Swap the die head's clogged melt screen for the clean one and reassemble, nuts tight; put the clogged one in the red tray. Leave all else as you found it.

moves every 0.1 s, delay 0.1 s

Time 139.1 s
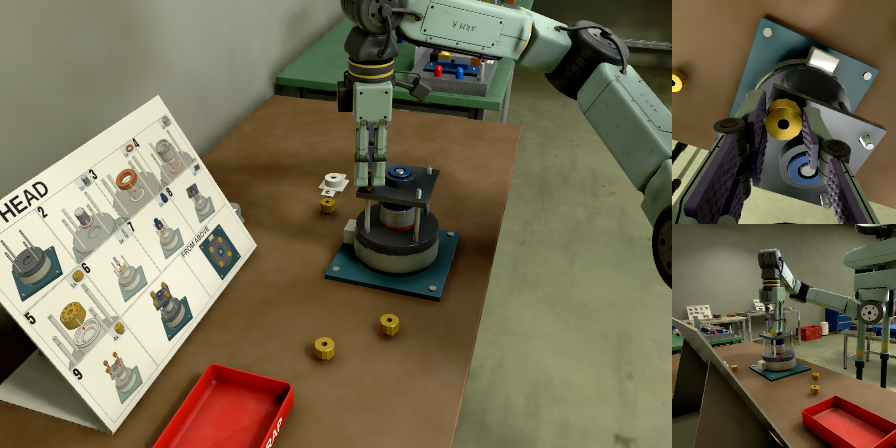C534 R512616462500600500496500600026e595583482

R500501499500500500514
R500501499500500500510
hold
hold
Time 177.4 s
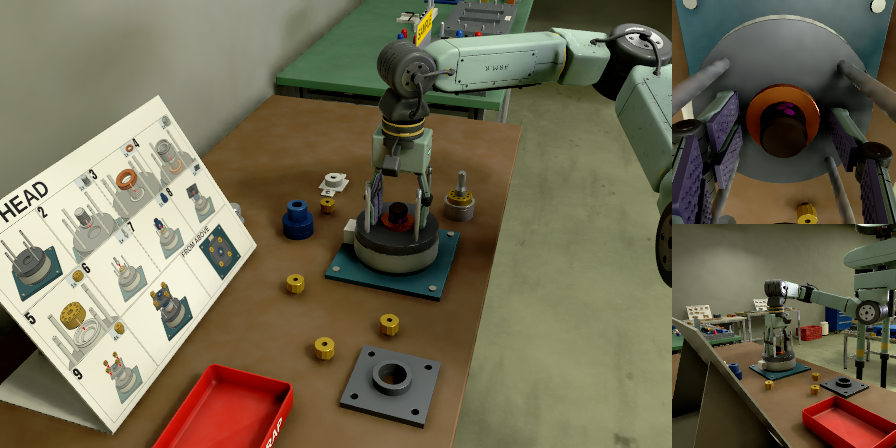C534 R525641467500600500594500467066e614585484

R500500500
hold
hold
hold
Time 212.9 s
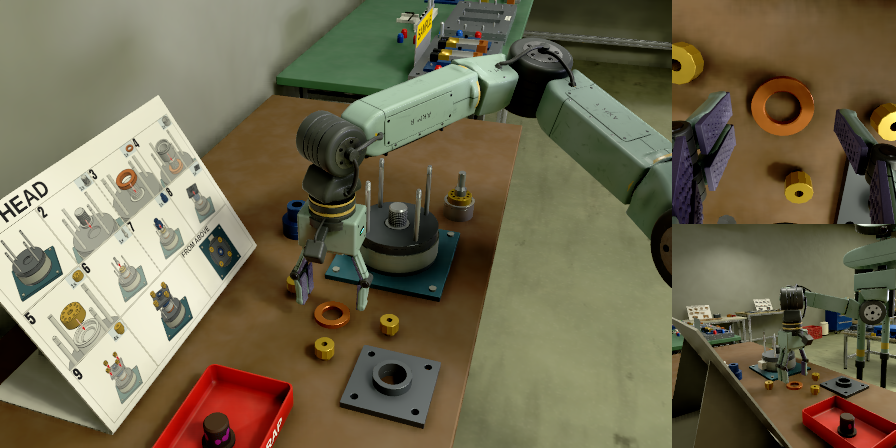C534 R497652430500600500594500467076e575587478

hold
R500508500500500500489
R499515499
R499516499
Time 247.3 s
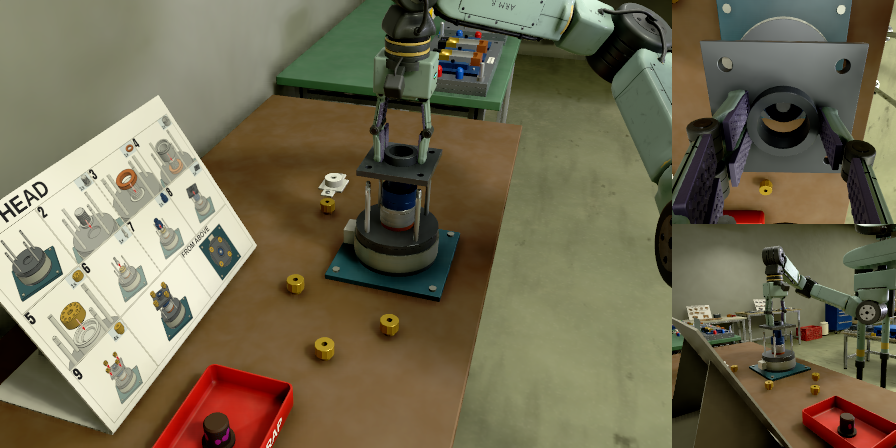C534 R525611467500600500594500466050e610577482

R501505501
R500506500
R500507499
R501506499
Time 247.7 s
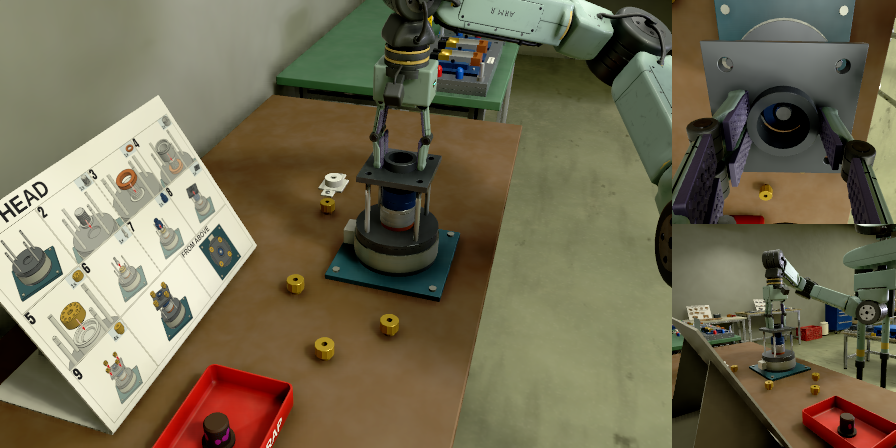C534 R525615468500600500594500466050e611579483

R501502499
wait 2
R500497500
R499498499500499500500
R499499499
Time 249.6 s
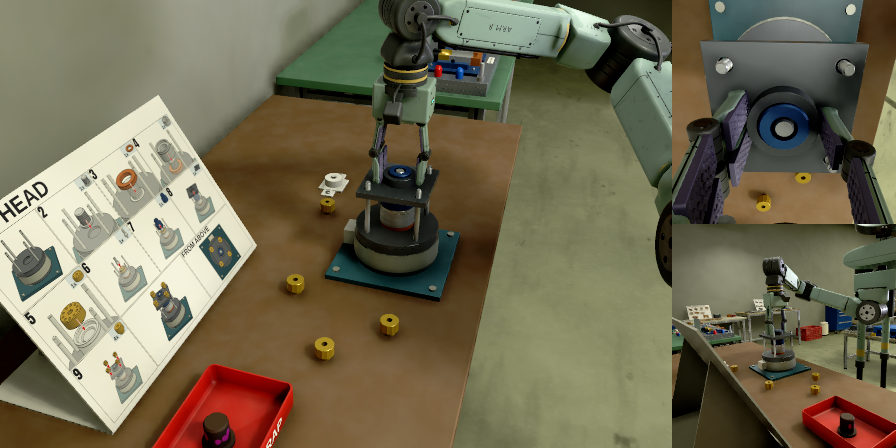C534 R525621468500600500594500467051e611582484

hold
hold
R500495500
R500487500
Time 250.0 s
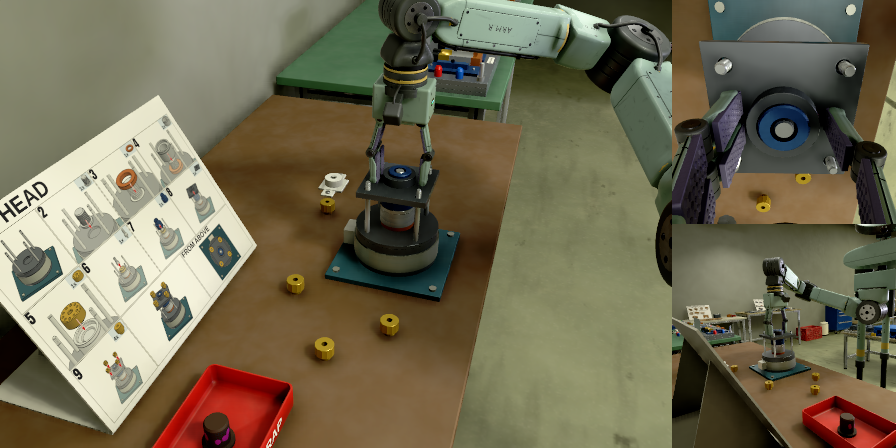C534 R525621468500600500594500467061e611582484

R500481499500501500500
R499480497500503500500
R494485489500506500489
R487491475500508500500
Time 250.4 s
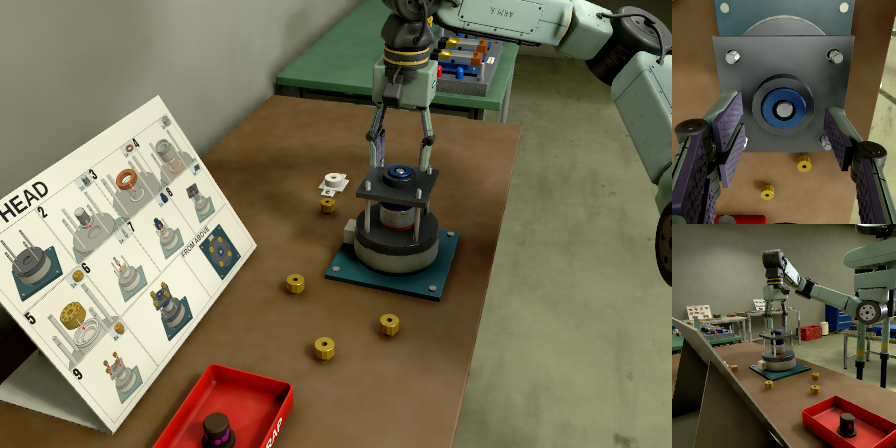C534 R524613467500600500593500464061e610578482

R482498464500510500500
R478503457500511500500
R477507455500510500500
R478510455500510500500
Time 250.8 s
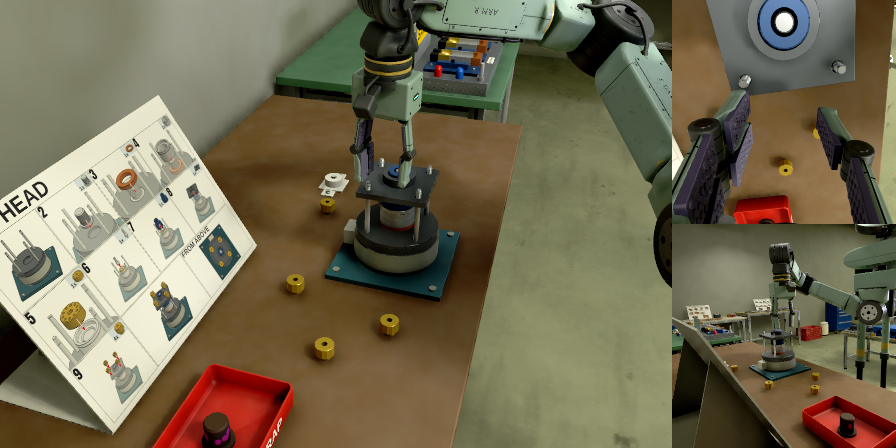C534 R515613451500600500587500451050e601573480

R478513455499511500500e466499491
R478516454499511500500e461508492
R479519457500510500500e463508490
R479523458500510501500
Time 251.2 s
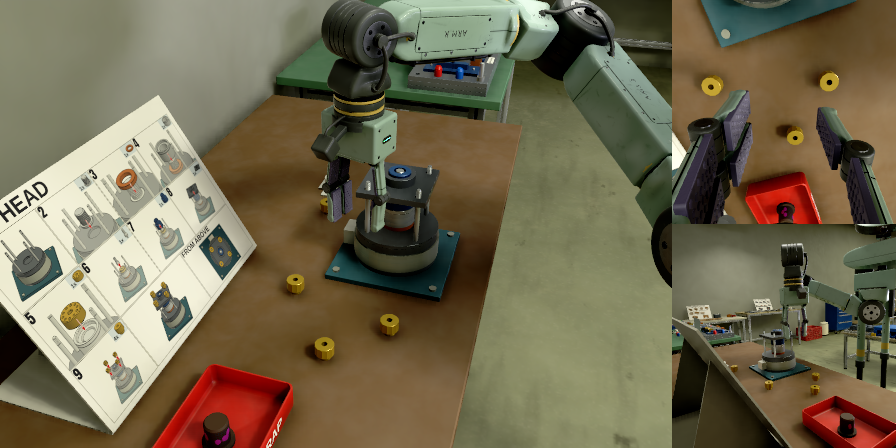C534 R505619431501600500578499437050e585572476

R481527461500510501500e466512489
R483531464499510501500e466522492
R485537470499511501500e471523493
R488541478500511501500e478517493
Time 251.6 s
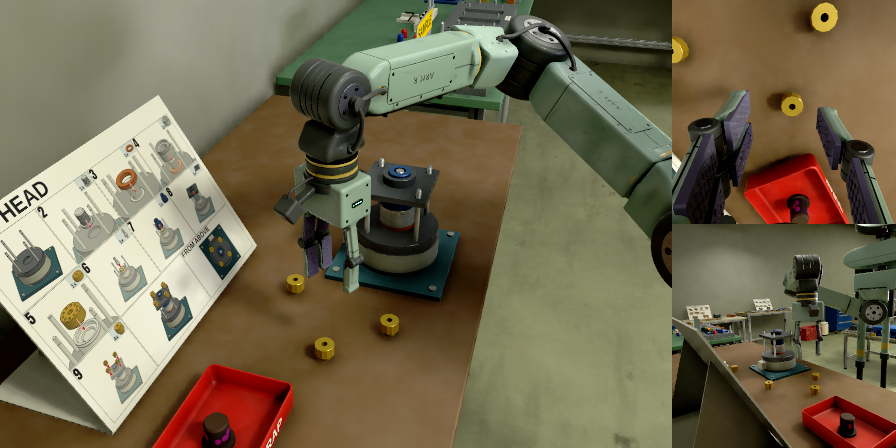C534 R497632415500600500567500426050e569578471

R492538486500509501500
R496530494499506500500
R499519499499503500500
R500508500500501501500
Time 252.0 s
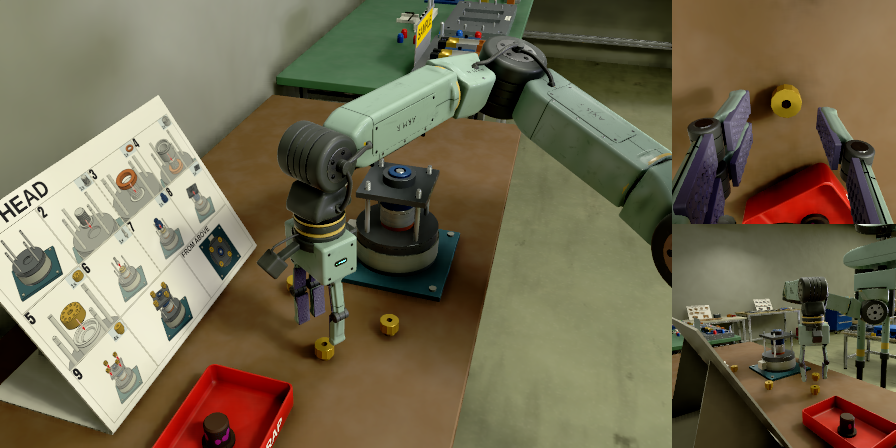C534 R494647410501600500558499418050e562584469

hold
hold
hold
R501507499500500500489
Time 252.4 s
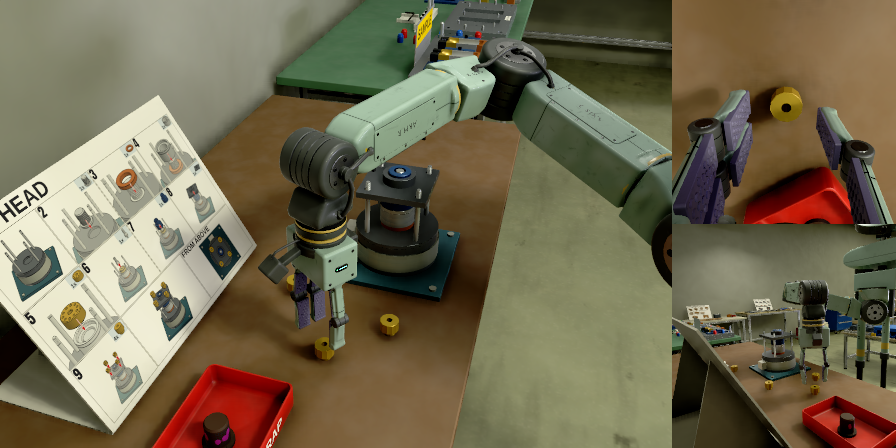C534 R494648410500600500557500418050e562585470

R501515498
R501518499
R501515500
R501508500
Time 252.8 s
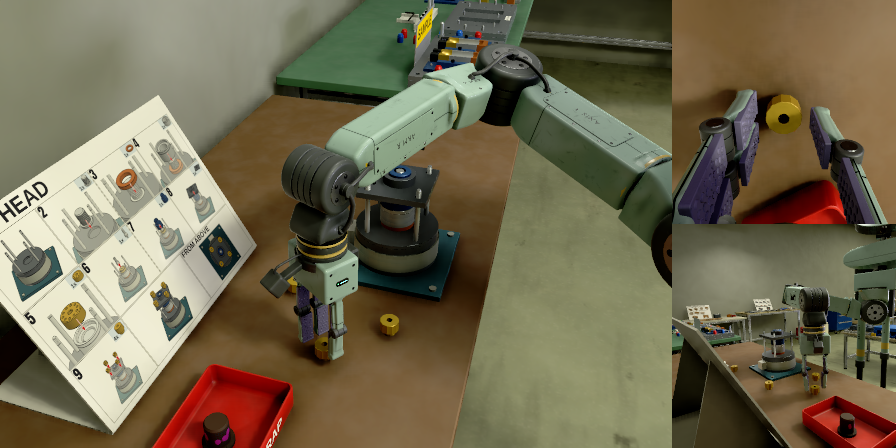C534 R494654409500600500557500418039e561587470

hold
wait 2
R500500500500500500480
hold
hold
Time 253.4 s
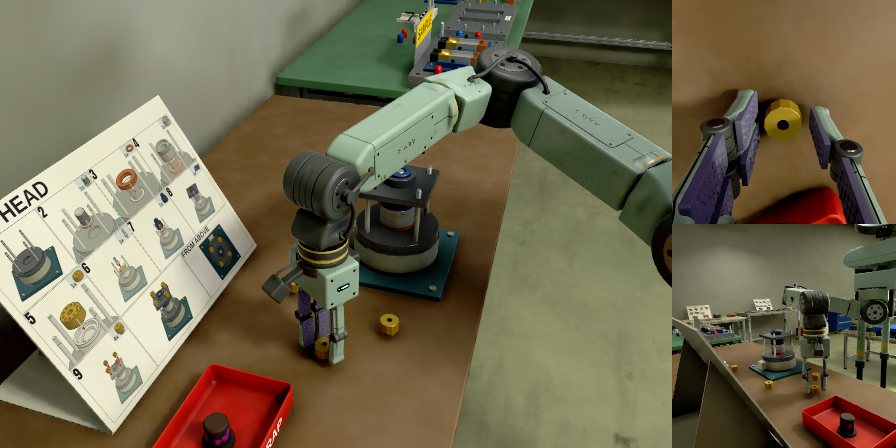C534 R494655409500600500557500418036e561588470

hold
hold
hold
hold
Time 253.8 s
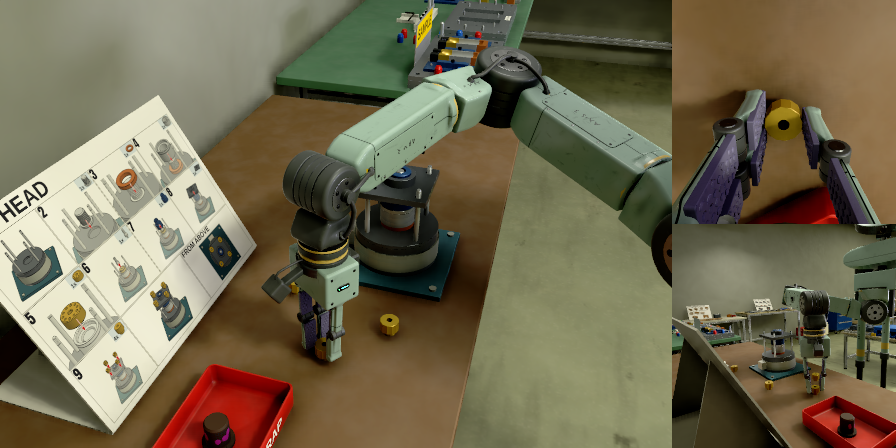C534 R494655409500600500557500418027e561588470

hold
R500497500500500500490
R500493500
R500486500
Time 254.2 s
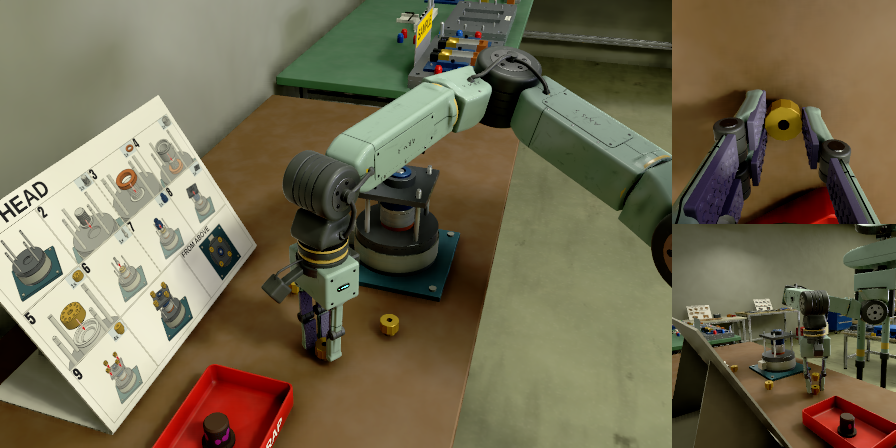C534 R494654409500600500557500418026e561588470

R499480500
R499478500
R500481500
R500486500
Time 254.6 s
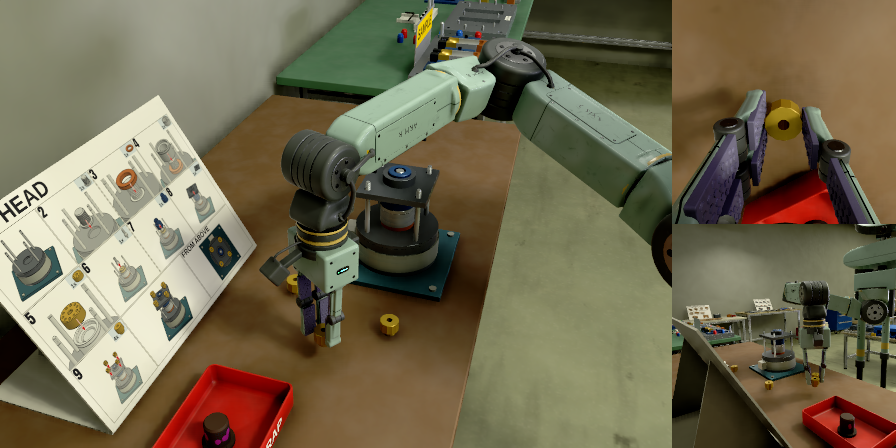C534 R494647409500600500557500418026e562584470

hold
R500499500
hold
hold
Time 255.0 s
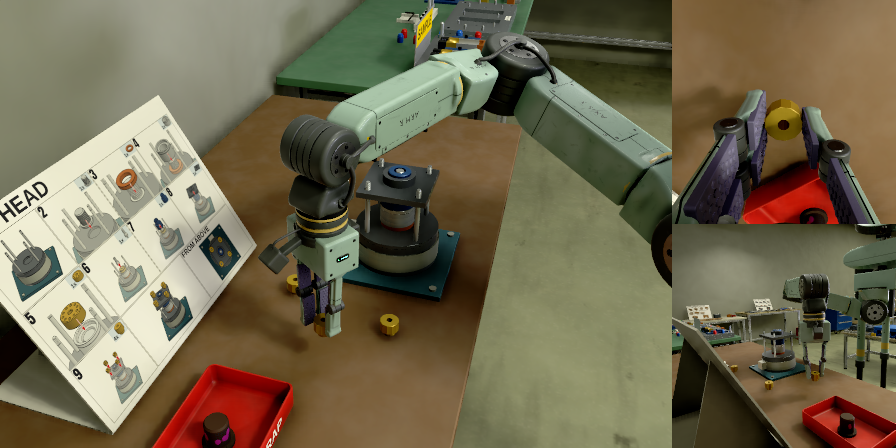C534 R494644409500600500557500418026e562583469

R503490503500504500500
R506479508500508500500
R513470519500510500500
R521466528500510500500
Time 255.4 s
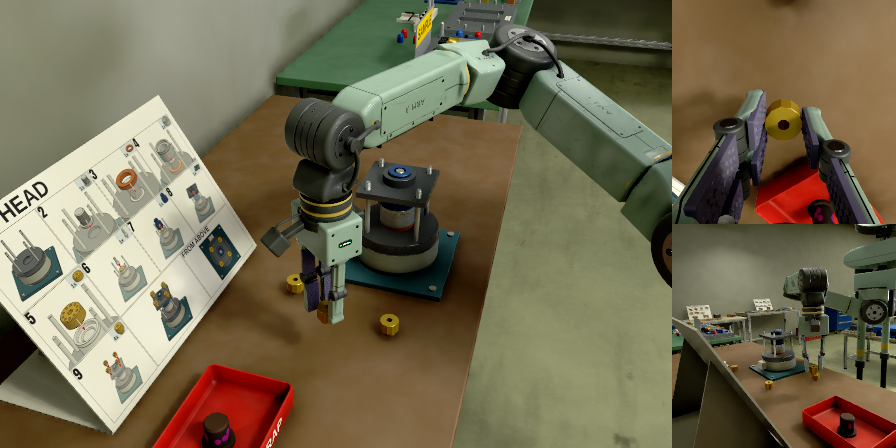C534 R496638412500600500551500414026e564580470

R526465534500510499500
R528468536500510499500
R528471537500509499500
R529472538500509499500
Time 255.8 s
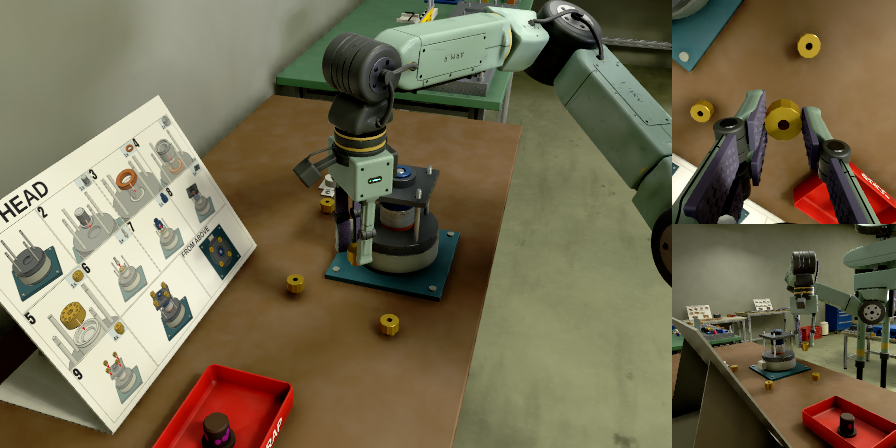C534 R508623426499600500537500407026e580574475

R530474539500510499500
R530476538500510499500
R531476539500509499500
R529478537500509499500
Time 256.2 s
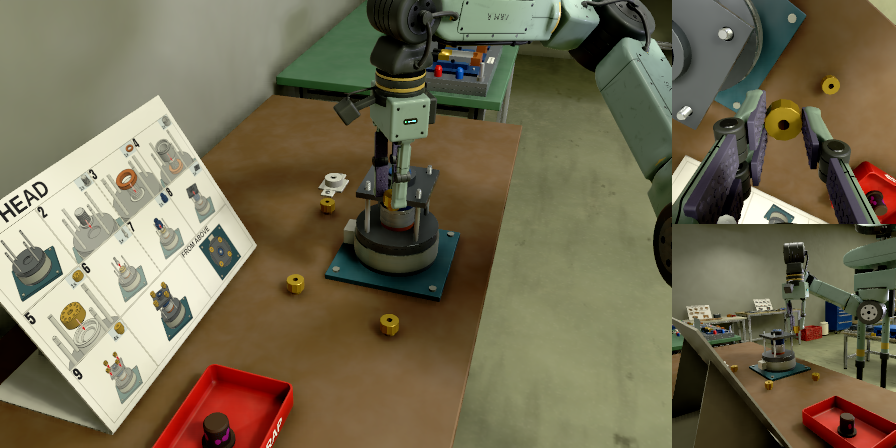C534 R523611444500600499522500402026e604570479

R525483532500510499500
R518491524501509499500
R509502514501505500500
R503510505500502500500
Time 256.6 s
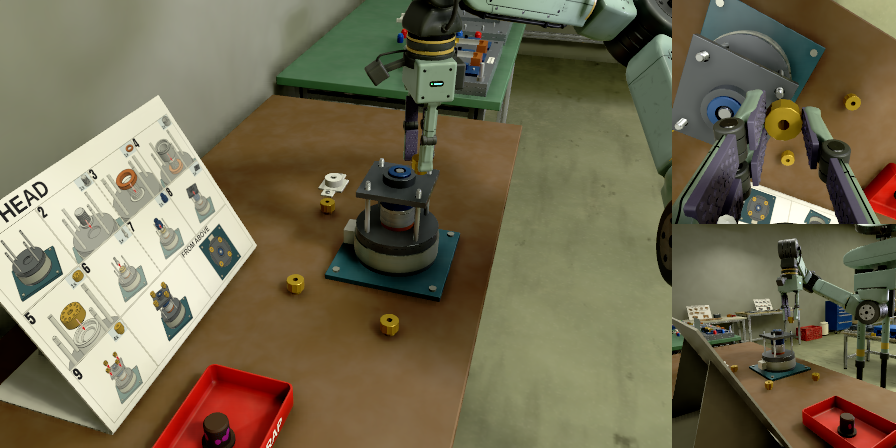C534 R531607455500600500510500401026e615570479

R500509501
hold
hold
R500500500
R500502500
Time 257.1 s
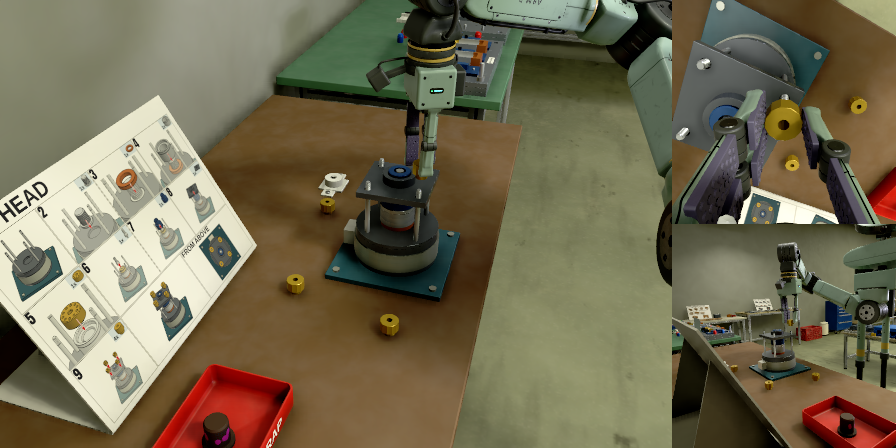C534 R531609455500600500510500400026e615571480

R499508499
R498513499
R498510499
R499505500
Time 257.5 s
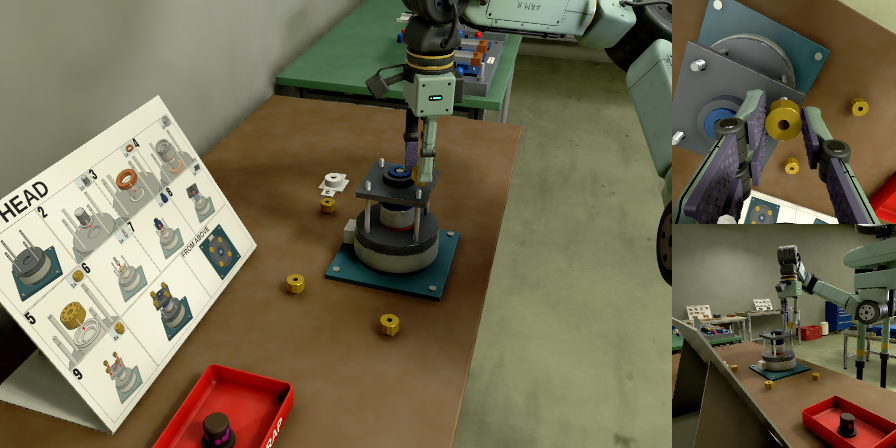C534 R531612455500600500510500400026e615572480

R500505500
R500507500
R500507500
R500505500
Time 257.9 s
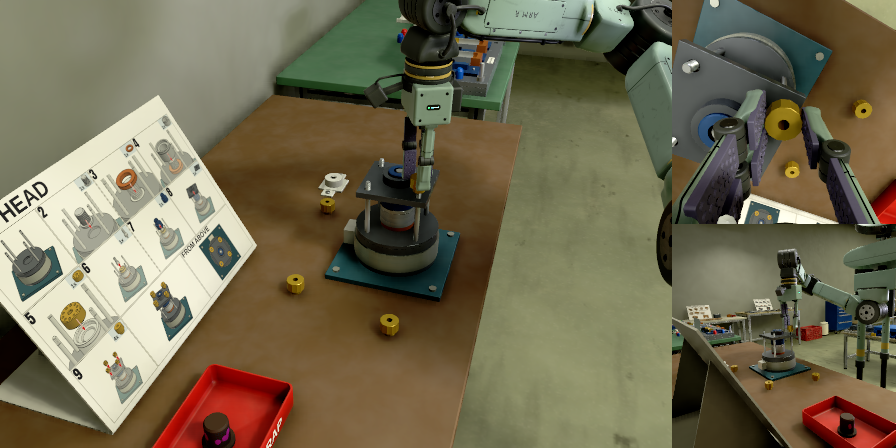C534 R531615455500600500510500400026e615574481

R500503500
hold
hold
R499502500500521500500
R499502500500542500500e505487494
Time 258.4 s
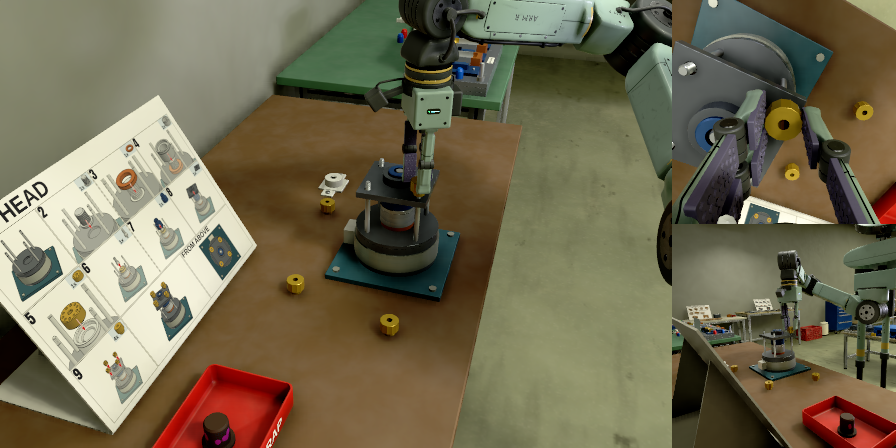C534 R531616455500600500506500400026e616573480

R500502500500549500500e502495497
R500502500500550500500e500503501
R500502500500550500500e500500500
R499502500500549500500e500498499
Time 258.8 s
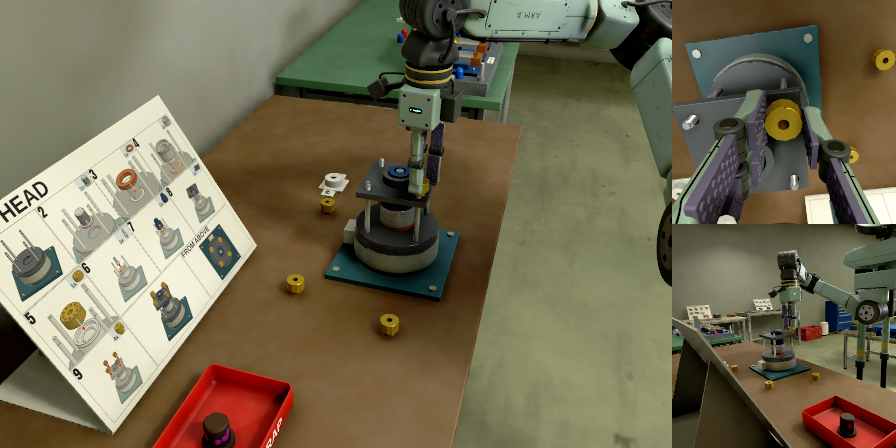C534 R531616455500600500445500416026e616572479

R499502500500551500500e500497498
R500502500500551500500e499502501
R500502500500551500500e499501501
R500502500500550500500e499502501
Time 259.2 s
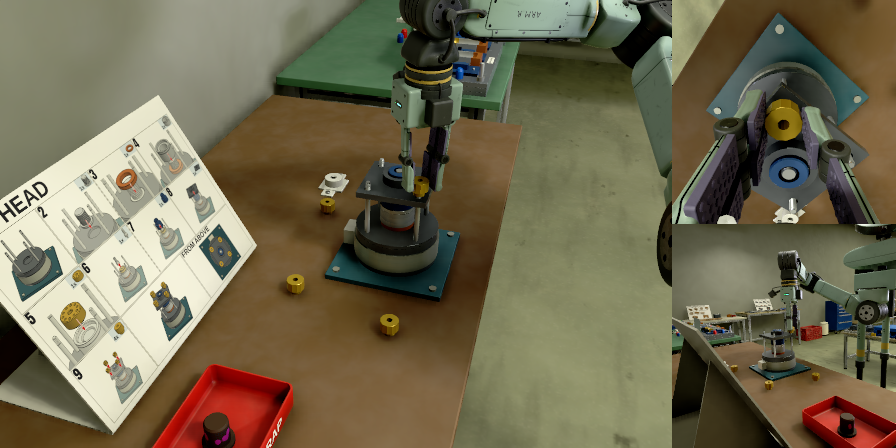C534 R531616455500600500403500475026e616571479

R500502500500550500500e501498499
R500502500499550499500e500499499
R500502500499550500500e499503501
R500502500500547500500e500502501
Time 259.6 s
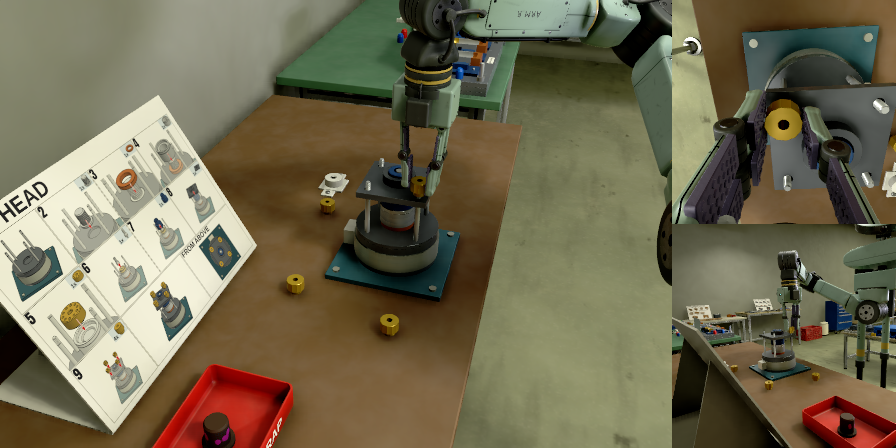C534 R531616455500600500412500547026e616570479

R500502500500529499500
R500502500500511500500
hold
hold
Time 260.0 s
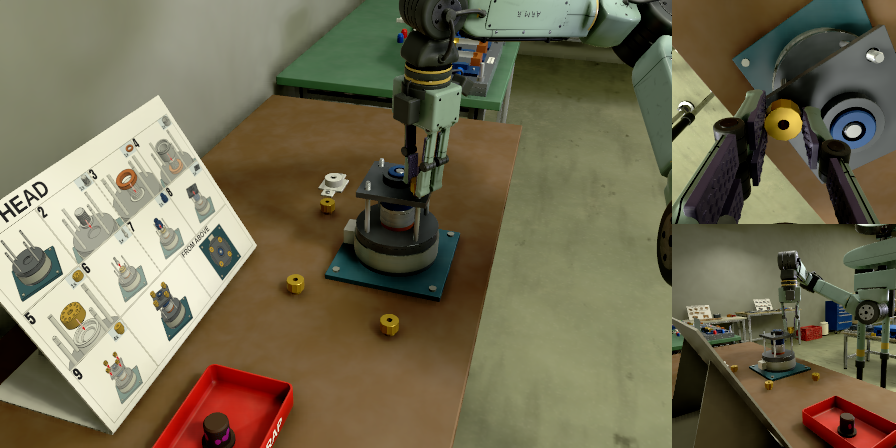C534 R531616455500600500441500581026e617570479

R500502499500502500515
R500502499500499500510
R500502500500479500500
R500502500500458500500e492523510
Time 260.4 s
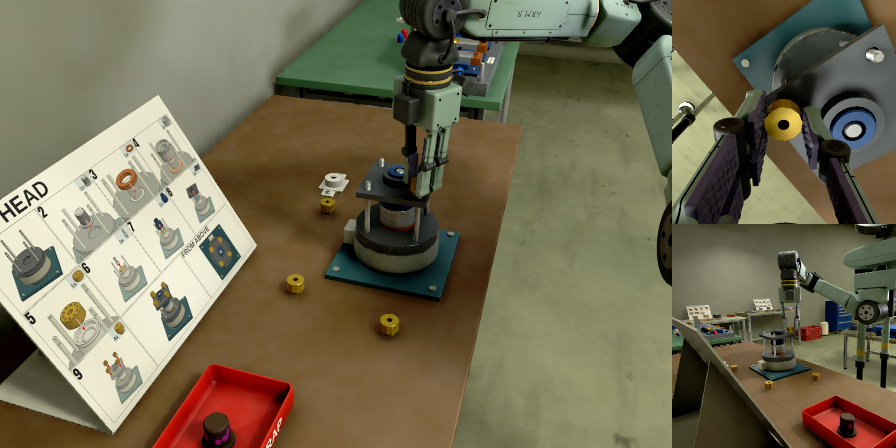C534 R531616455500600500438500578026e617570479

R500502500500447500500
R500502499500445500500
R500502499500445500500e496510504
R500500500500445500500e500498499
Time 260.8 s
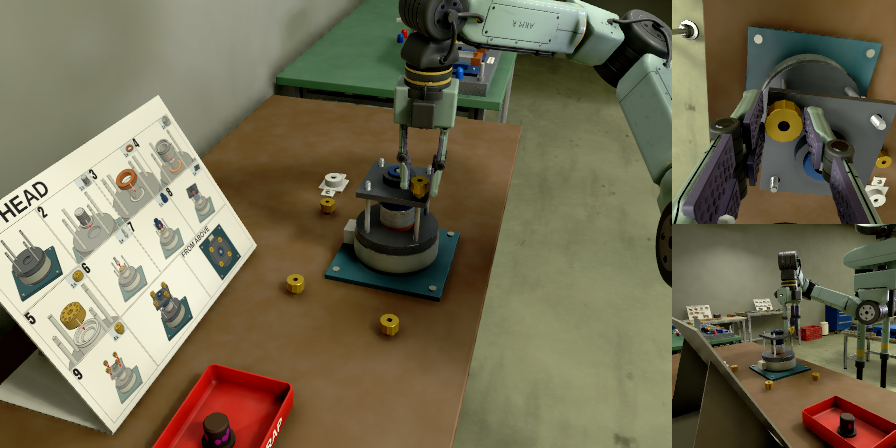C534 R531617454500600500401500513034e613580483

R501499500500446500500e500500500
R500500500500447500500e501497499
R499500500500445500500e500499500
R500500500500445500500e500500500
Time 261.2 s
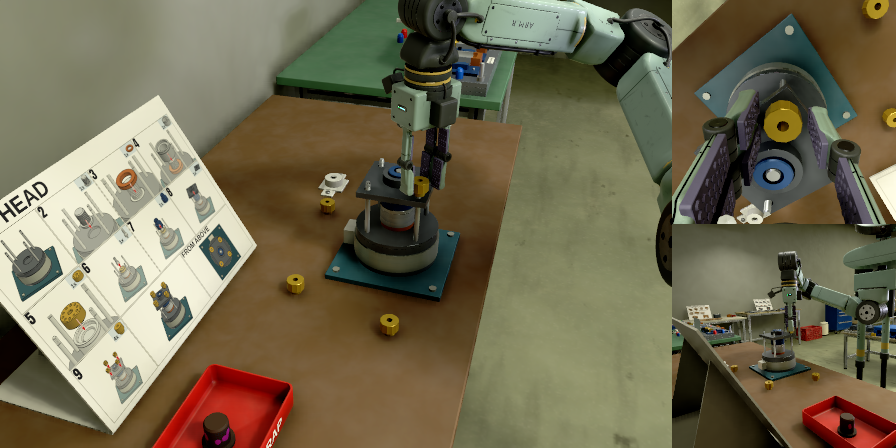C534 R531617454500600500429500429036e613579483

R500500500500445500500e501498499
R500500501500445500500e501500500
R500500500500446500500e500502501
R500501500500446500500e499504502
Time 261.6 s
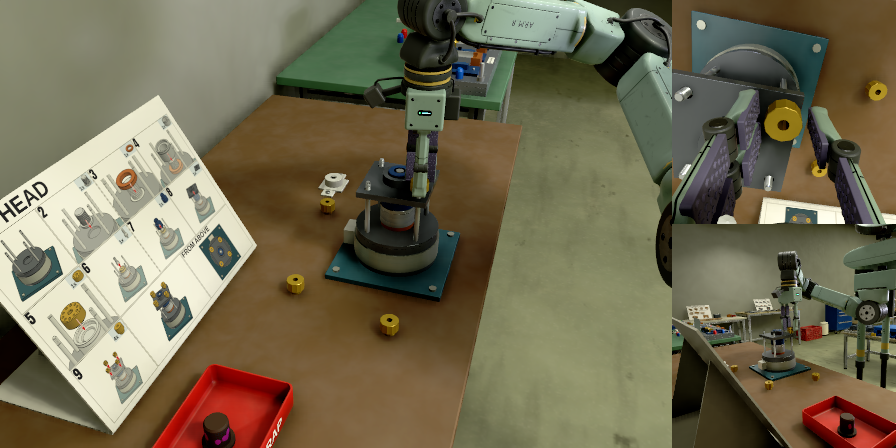C534 R531617455500600500504500400036e613579483

R500500500500445500500e501499500
R500500500500445500500e501499500
R500500500500447500500e501499500
R500500500500445500500e502498499
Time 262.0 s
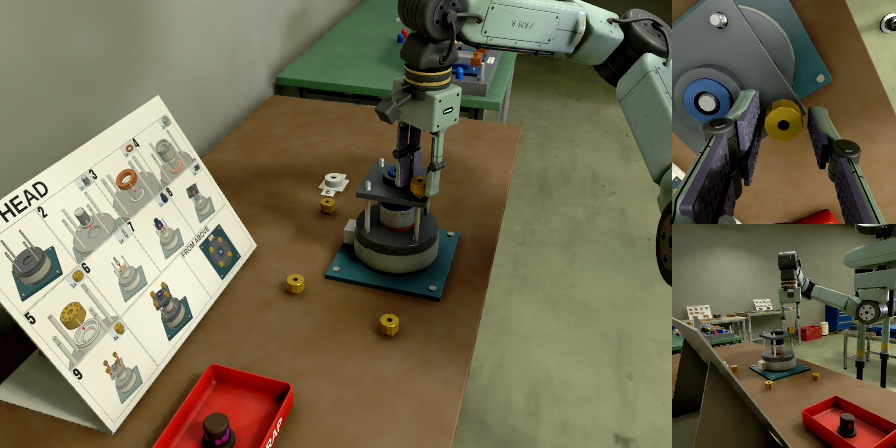C534 R531617455500600500569500427036e613579483

R500500500500446500500e501501500
R500500500500447500500e500502501
R500500500500446500500e499502501
R500500500500446500500e501499500
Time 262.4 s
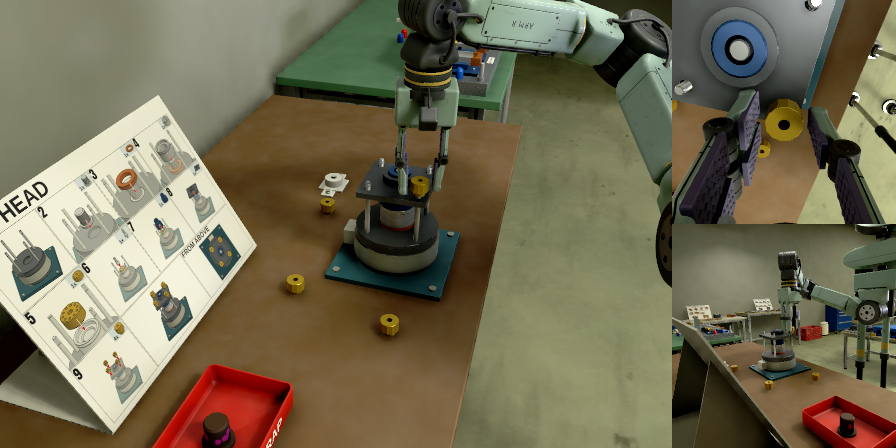C534 R531617455500600500600500500036e613579483

R500500500500447500500e500500500
R500500500500446500500e501499500
R500500500500445500500e501497499
R500500500500447500500e500501500
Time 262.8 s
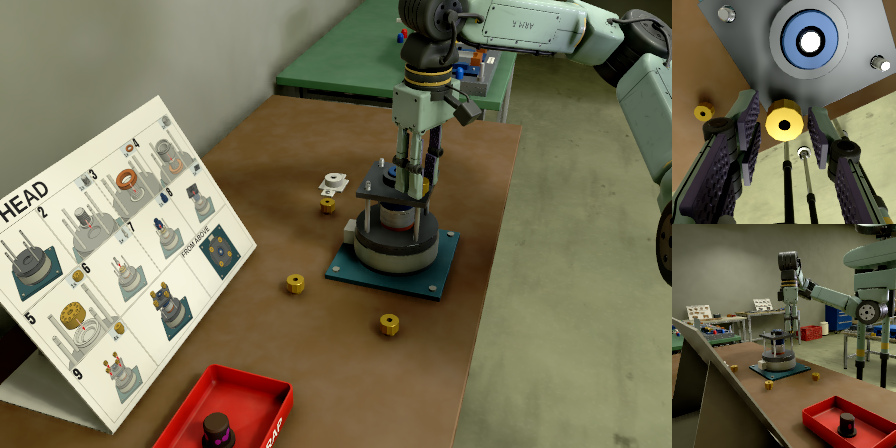C534 R531617455500600500560500580036e613579483

R500500500500446500500
R500500500500449500482e497506502
R500500500500470500500e502493498
R500500500500495500500
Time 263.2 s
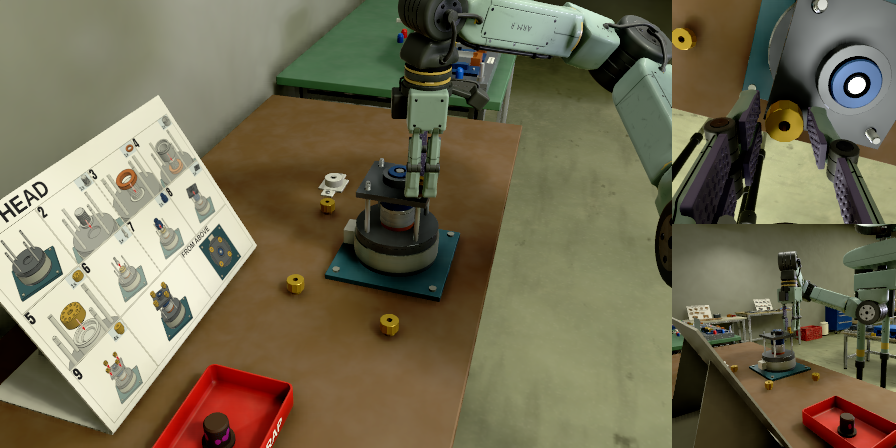C534 R531617455500600500501500600032e612582484

R500500500500523500500
R500500500500544500500e508479492
R500500500500552500500
R500500500500554500500e506484493
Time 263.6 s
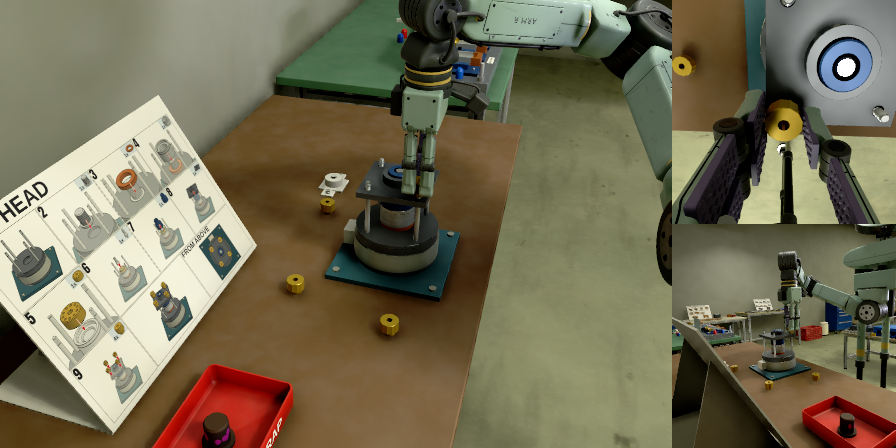C534 R531617455500600500540500592027e615576481

R500500500500554500500e503490495
R500500499500554500500e500499499
R500500499500554500500e500499499
R500500500499554500500e501500500
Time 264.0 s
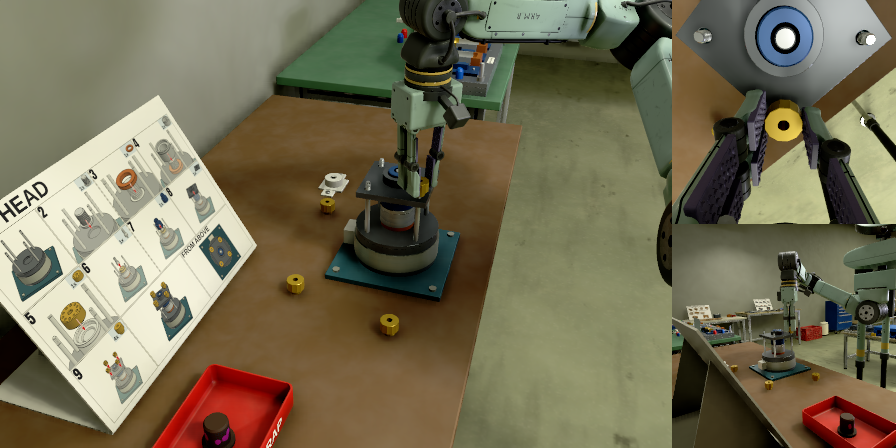C534 R531617455500600500594500535026e616571479

R500500500500555500490e499501501
R500500500500554500500e500498499
R500500500500554500500e500500500
R500500500500554500500e501500500
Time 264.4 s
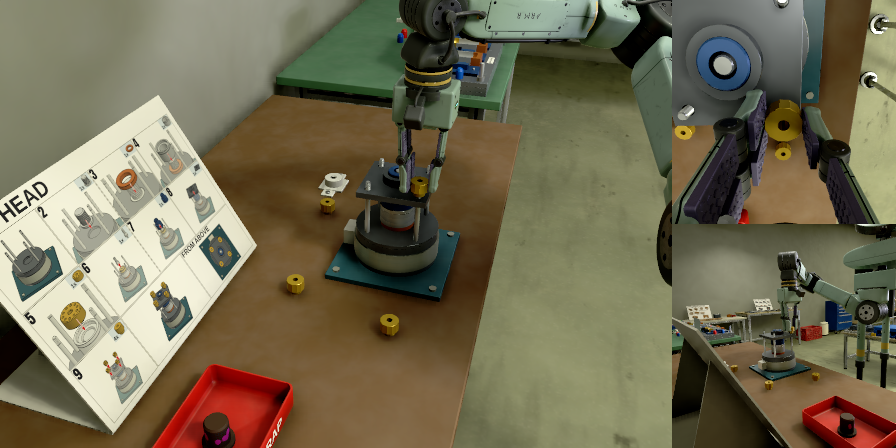C534 R531617455500600500584500446026e616571479

R500500500500553500500e500500500
R500500500500553500500e498504502
R500500500500554500500e499502501
R500500500500554500500e500500500
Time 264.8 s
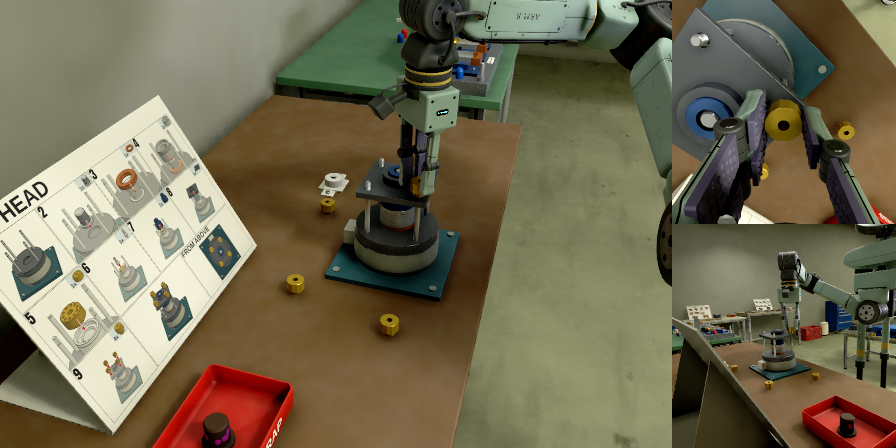C534 R531617455500600500530500405026e616571479

R500500500500554500500e499501500
R500500500500554500500e500498499
R500499500500554500500e500500500
R500499500500554500500e500498499
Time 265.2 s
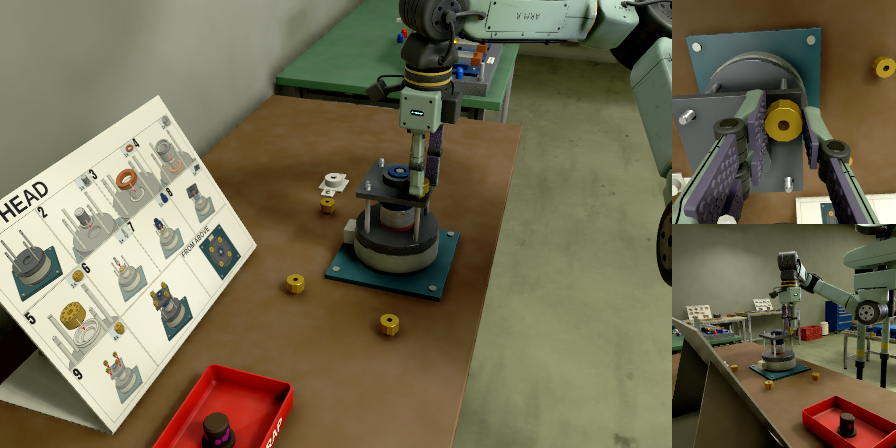C534 R531617455500600500452500412026e616571479

R500499500500555500500e500499500
R500499500500553500500e501501501
R500499500500553500500e501498499
R500499500500553500500e500500500
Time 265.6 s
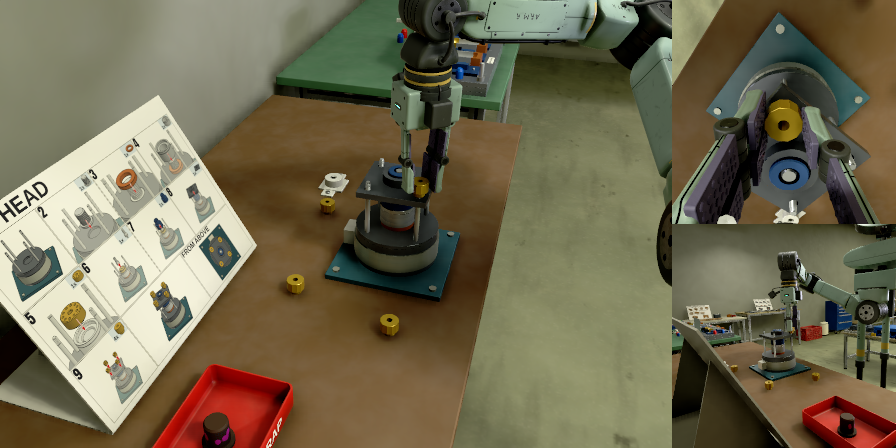C534 R531617455500600500403500475026e616571479

R500499500500554500500e501498499
R500499500500555500500e500499499
R500499500500555500500e500500500
R500499500500550500500e501499500
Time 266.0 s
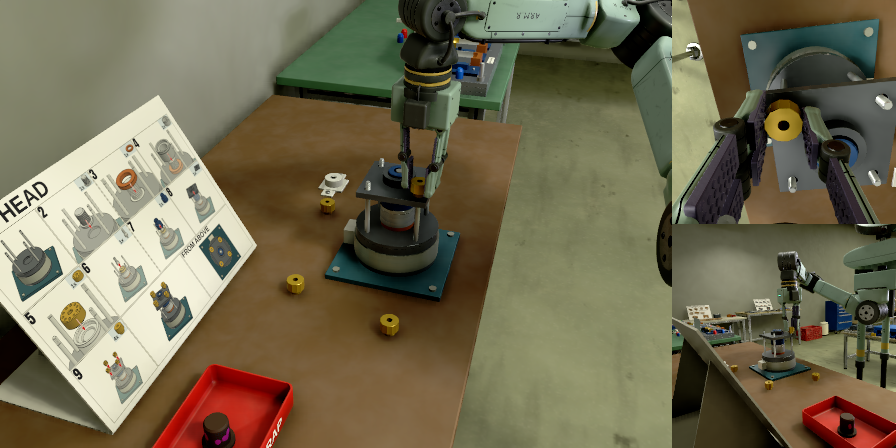C534 R531617455500600500415500553026e616570479

R500499500500532500500
R500499500500511500500
hold
hold
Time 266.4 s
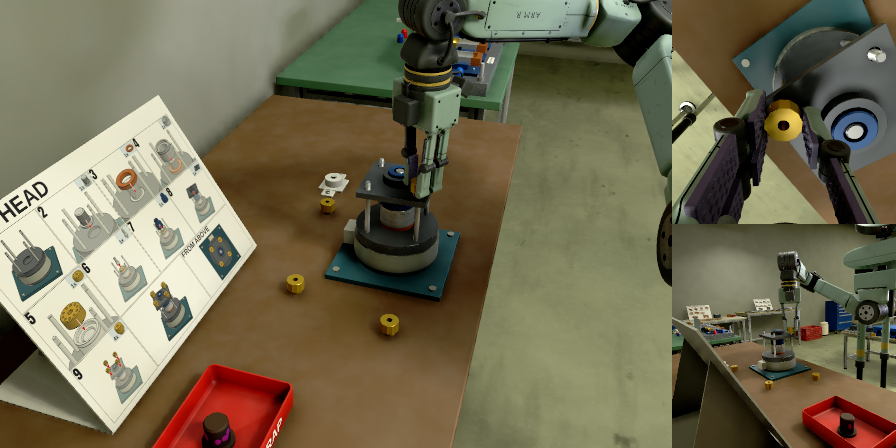C534 R531617455500600500441500581026e617570479

R500499500500501500515
R500499499500499500510
R500500500500480500500
R500501500500458500500
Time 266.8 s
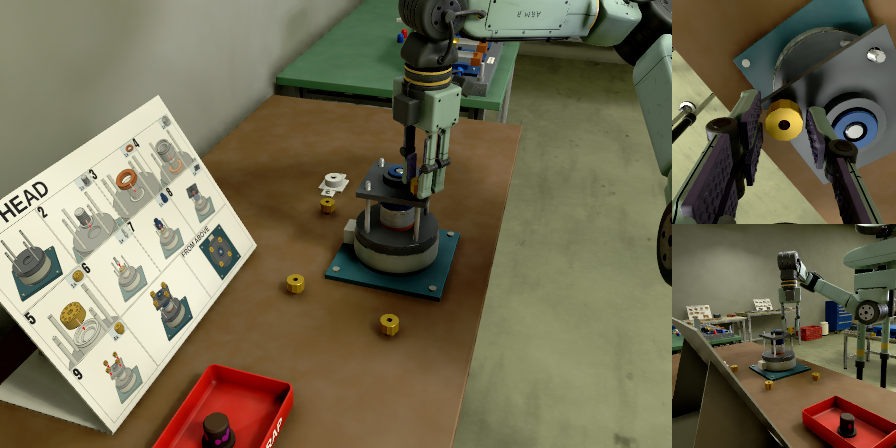C534 R531617454500600500438500578036e617569478

R500500500500448500500e490526511
R500500499500446500500
R500500500500446500500e496510504
R500500500500445500500e501498499
